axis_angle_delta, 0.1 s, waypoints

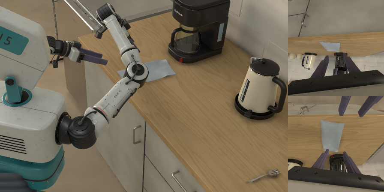R 646 -262 1041, 44 -34 -83, 78 61 16, 60. L 591 -127 981, 48 -75 -46, 78 61 -18, 60. Camera -941 -681 2126, 75 17 -64, 25 -97 3

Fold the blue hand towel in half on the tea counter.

done
